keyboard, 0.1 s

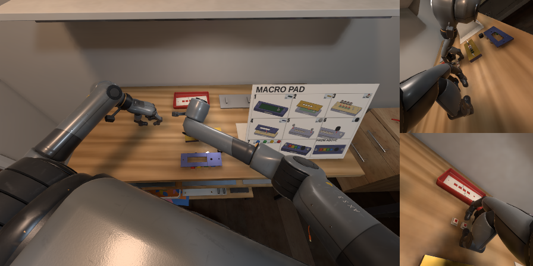R -10 591 479, 1 100 2, 11 -2 99, 9, tips 17 28 108, 26 64 109, 6 44 74, -13 40 66. L -217 546 415, 0 100 0, -97 0 -25, 10, tips 17 -28 107, 26 -65 109, 6 -43 74, -13 -40 66. Head 22 56. Camera 595, 0 83 56, 100 0 0

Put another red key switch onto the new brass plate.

R> x1 thumb 0 2 0 index -1 -3 0
